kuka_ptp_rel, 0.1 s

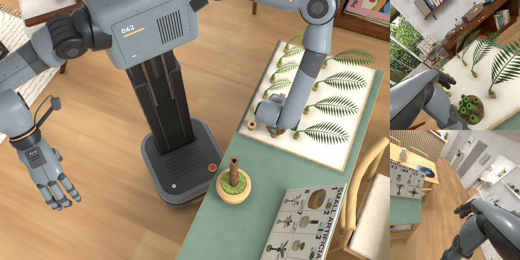R joints -7 73 41 120 -101 92 -163, 424 -361 556, 0 0 -100, 100 0 0, 96, tips 17 -13 122, 29 106 123, 6 107 125, -18 107 121. L joints 81 60 -126 98 -90 72 2, 352 315 166, 0 0 -100, 64 -77 0, 96, tips 17 11 122, 29 -104 124, 6 -105 125, -13 -40 66. Torso joints 938. Base. Camera 867 -142 1417, -43 12 -89, 42 90 -8

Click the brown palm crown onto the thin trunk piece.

R: PTP_REL {A1 0.06, A2 0.07, A3 -0.14, A4 -0.13, A5 -0.01, A6 -0.07, A7 -0.04}
L: PTP_REL {A1 -0.57, A2 -0.55, A3 0.08, A4 -0.83, A5 0.00, A6 -0.27, A7 -0.16}
L: SET_thumb({thumb_x -0.1, thumb_y -1.5, thumb_z 0.5})
L: SET_index({index_x 0.2, index_y 1.0, index_z 0.5})
L: SET_middle({middle_x 0.0, middle_y 1.6, middle_z 0.0})
